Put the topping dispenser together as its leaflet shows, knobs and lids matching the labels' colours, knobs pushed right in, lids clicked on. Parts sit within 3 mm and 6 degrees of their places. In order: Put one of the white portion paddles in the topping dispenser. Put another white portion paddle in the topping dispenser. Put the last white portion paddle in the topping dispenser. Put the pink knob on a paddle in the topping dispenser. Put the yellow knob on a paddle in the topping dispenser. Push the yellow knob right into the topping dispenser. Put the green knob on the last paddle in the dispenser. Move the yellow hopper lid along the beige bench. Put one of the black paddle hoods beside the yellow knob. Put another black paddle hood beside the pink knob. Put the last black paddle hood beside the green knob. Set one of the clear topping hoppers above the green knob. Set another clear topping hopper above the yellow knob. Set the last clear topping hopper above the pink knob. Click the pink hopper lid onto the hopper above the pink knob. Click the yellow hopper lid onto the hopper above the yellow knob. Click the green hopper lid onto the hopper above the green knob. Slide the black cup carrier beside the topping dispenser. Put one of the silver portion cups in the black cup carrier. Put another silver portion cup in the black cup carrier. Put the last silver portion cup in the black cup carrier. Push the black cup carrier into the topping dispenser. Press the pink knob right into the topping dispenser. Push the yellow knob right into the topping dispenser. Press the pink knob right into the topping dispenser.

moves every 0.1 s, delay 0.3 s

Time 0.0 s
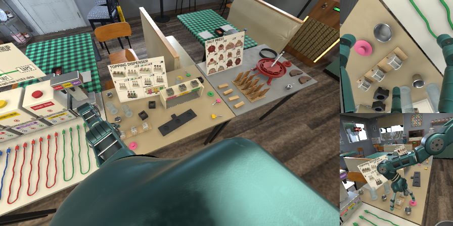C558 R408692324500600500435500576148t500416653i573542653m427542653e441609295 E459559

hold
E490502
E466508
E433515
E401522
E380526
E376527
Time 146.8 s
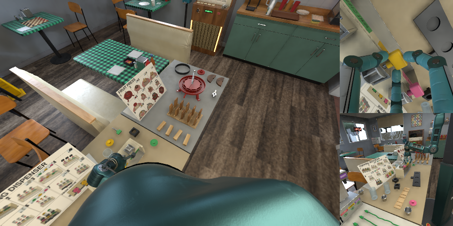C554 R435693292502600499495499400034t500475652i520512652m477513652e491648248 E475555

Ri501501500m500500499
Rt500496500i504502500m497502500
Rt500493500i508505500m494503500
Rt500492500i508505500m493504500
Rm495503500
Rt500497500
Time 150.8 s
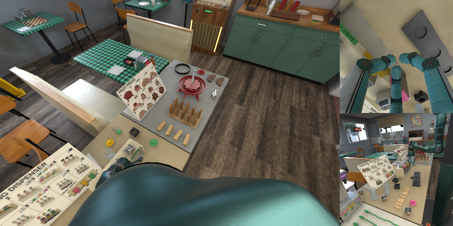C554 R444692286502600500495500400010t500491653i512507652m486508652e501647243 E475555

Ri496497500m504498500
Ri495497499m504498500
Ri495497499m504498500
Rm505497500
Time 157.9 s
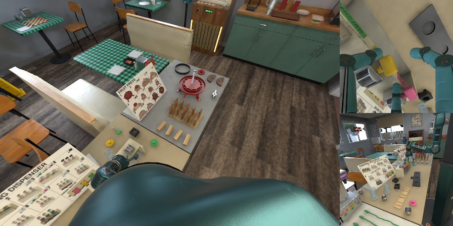C554 R439693289502600499496499400081t500463652i532518652m437536652e497648245 E475555

R500501500m498501500
Ri505503501m508495499
Rm510494499
Rm510494500
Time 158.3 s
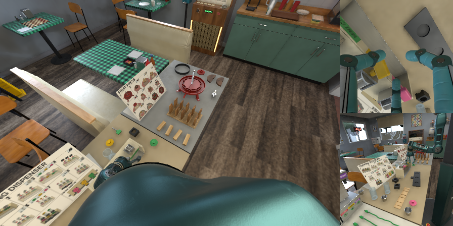C554 R441693288501600500495500400066t500466652i527516651m449529653e498647244 E475555

Rm511494500
Rm510494500
R500498500t500509498i489494497m509495499
R499495501500499500500t500501500i499500500m501500500
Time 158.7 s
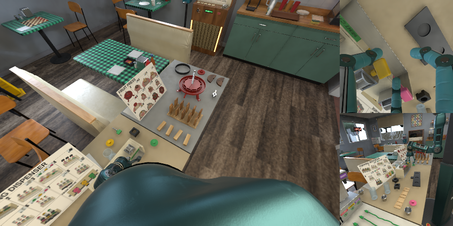C554 R442693288502600500495500400065t500463652i532518652m458524652e499647244 E475555

R499491502500498501500t500502500i498499500m503498500
R500488502500498502500m503498501
R500487502500498501500t500504501i497498501m508495501
R498487502m509495500
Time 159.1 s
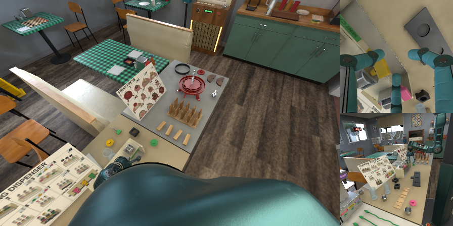C554 R442692288502600500496500400050t500468651i527515651m468519652e499647244 E475555

R495489502t500508500i493496500m511494500
R493493503i496498500m505497500
R492497504t500506500i493496500m504497500
R493499505t500505500i496498500m505497500
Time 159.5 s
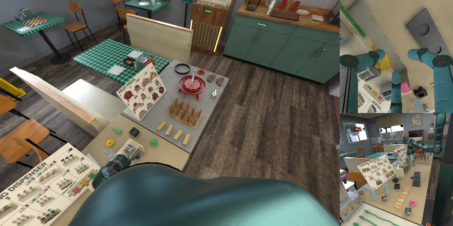C554 R441686289500600500498500400045t500469653i527516652m473516653e498648244 E475555

R494499505t500505500i496498500
R495500504t500505500i495497500m505497500
R496501503t500505500m504498500
Ri496498500
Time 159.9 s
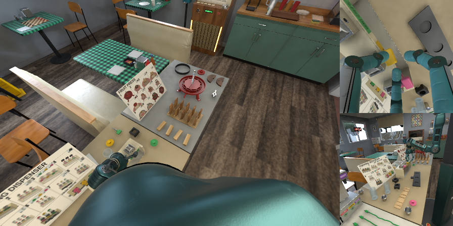C554 R439684290500600500498500400031t500476653i521512653m480512653e494648246 E475555

Rt500506497i493496496m508495496
Rt500501500i499499500m501500500
hold
hold
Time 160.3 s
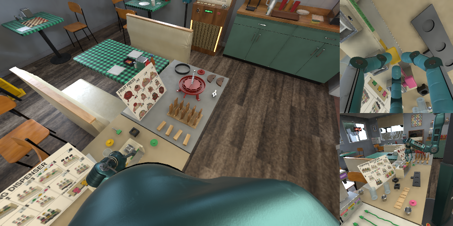C554 R437685291500600500498500400019t500482653i516509653m485509653e492648247 E475555

R499501500
R499503499
R499504499
R500504499
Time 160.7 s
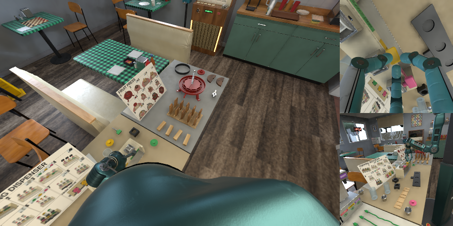C554 R437685292500600500498500400017t500483652i515509652m486508653e492648247 E475555

R500504500
R500505500
R500504500
R500503500
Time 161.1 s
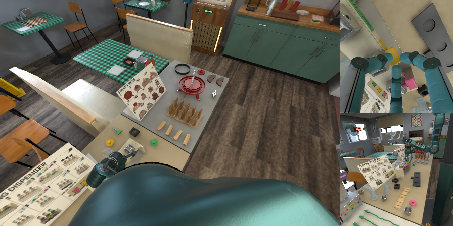C554 R436686291500600500498500400017t500483652i515509652m486508653e493648247 E475555

R500503500
R500503500
R500503500
R500503499
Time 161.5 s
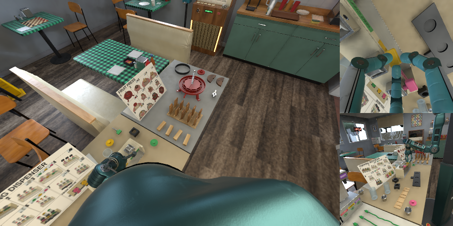C554 R436688291500600500498500400017t500483652i515509652m486508653e493648247 E475555

R500502499
R500501500
hold
hold
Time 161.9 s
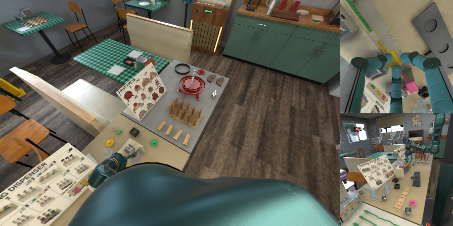C554 R436689291500600500498500400017t500483652i515509652m486508653e493648246 E475555

R501499500
R501498500
R501497500
R501497501
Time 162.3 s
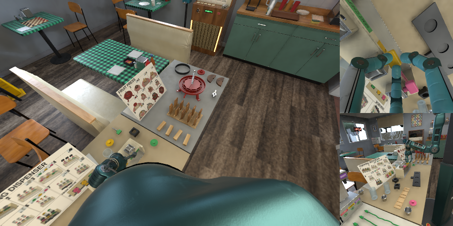C554 R436689291500600500498500400017t500483652i515509652m486508653e493648246 E475555

hold
R500500500
hold
hold
